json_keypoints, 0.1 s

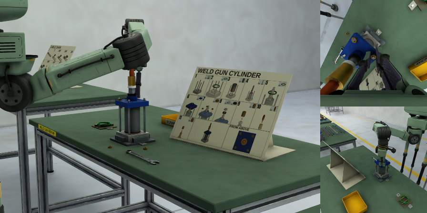R 695 103 172, -10 -11 -99, 75 65 -14, 13. Base. Camera -196 -1355 408, 56 81 -17, 82 -57 0
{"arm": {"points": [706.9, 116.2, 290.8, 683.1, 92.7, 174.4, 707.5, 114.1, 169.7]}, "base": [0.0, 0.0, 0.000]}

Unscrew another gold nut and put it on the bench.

{"arm": {"points": [706.5, 113.3, 290.8, 690.0, 86.3, 174.1, 699.0, 114.4, 170.1]}, "base": [0.1, -0.1, 0.000]}
